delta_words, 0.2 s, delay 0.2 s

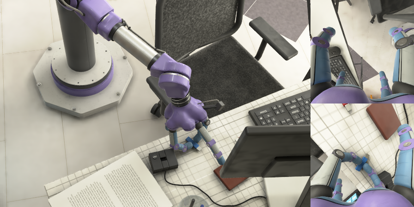R 194 1264 633, 30 89 -34, -76 1 -65, 11, tips 0 -15 162, 128 0 170, 1 16 162, -128 0 170. L 566 1124 1476, 0 100 0, -52 0 -85, 195, tips 0 110 179, 110 0 179, 0 -110 179, -110 0 179. Camera 2017, 5 85 53, 100 -6 0

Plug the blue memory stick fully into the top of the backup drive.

R left 2 away 1 tipaway 0 close 11t500502499i498500502m500496498r502500502 L right 0
